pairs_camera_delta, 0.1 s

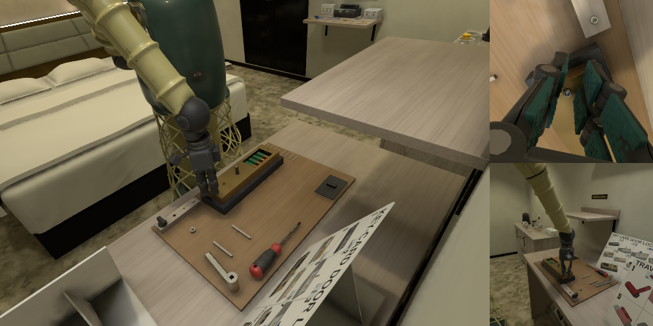R -104 68 807, 9 79 61, -12 -60 80, 18. Base. Camera 620, -9 -79 -61

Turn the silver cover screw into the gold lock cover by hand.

position x=+2 y=+3 z=-4 rotation rx=-1.8 ry=-16.2 rz=-12.5 grip=+3 | base forward=+0 left=+0 turn_left=+0.0
